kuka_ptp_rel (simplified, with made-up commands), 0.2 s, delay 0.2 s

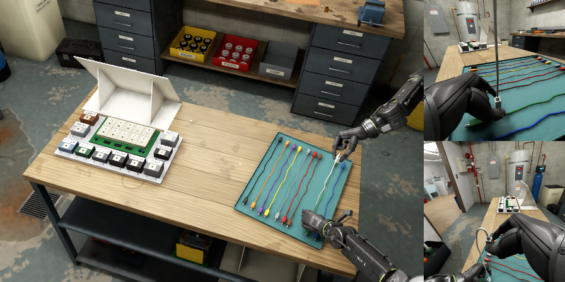R joints 78 31 -88 107 39 -45 110, 540 68 320, 0 71 -71, 100 0 0, 2, tips 13 29 105, 13 49 105, 6 37 55, -9 36 48, -18 34 44. L joints 33 39 -68 79 32 -13 70, 543 119 42, 7 -61 -79, -100 -4 -6, 16, tips 13 -19 104, 13 -59 106, 5 -36 63, -8 -34 56, -18 -33 50. Torso joints 910. Base. Camera 574 941 1214, 29 -61 -74, -88 -47 5

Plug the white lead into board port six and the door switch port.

R: GRIP(0.0)
L: GRIP(15.7)
